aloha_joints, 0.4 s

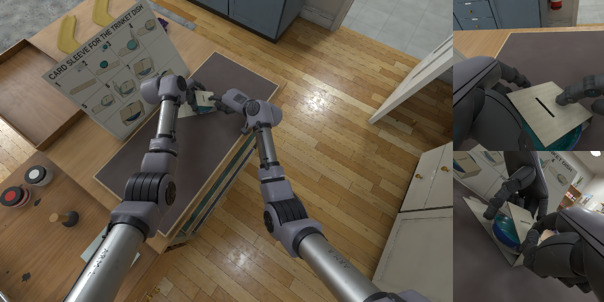R joints 29 -11 70 39 -53 -55, 667 -32 33, 33 33 -88, 62 63 47, 0, tips 33 78 94, 26 107 122, 5 40 64, -11 38 59, -27 36 54. L joints 48 -11 45 18 -59 0, 705 58 44, -12 -41 -91, -98 18 4, 67, tips 16 8 123, 26 -105 124, 5 -43 74, -11 -40 66, -27 -38 59. Torso joints 479. Base. Camera 216 -5 727, 36 -3 -93, -9 -100 0
[0.835, -0.189, 0.784, 0.308, -1.037, 0.002, 0.70, 0.016, 0.008, 0.123, 0.026, -0.105, 0.124, 0.005, -0.043, 0.074, -0.011, -0.040, 0.066, -0.027, -0.038, 0.059, 0.504, -0.192, 1.229, 0.680, -0.932, -0.958, 0.00, 0.033, 0.078, 0.094, 0.026, 0.107, 0.122, 0.005, 0.040, 0.064, -0.011, 0.038, 0.059, -0.027, 0.036, 0.054, 0.479, 0.000, 0.000, 0.000]

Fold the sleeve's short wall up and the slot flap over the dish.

[0.720, -0.180, 1.005, 0.097, -1.098, 0.161, 0.74, 0.015, 0.012, 0.123, 0.026, -0.105, 0.124, 0.005, -0.043, 0.074, -0.012, -0.041, 0.065, -0.027, -0.038, 0.059, 0.507, -0.197, 1.219, 0.675, -0.926, -0.962, 0.00, 0.033, 0.078, 0.095, 0.026, 0.108, 0.122, 0.005, 0.041, 0.064, -0.012, 0.037, 0.060, -0.027, 0.036, 0.054, 0.479, 0.000, 0.000, 0.000]
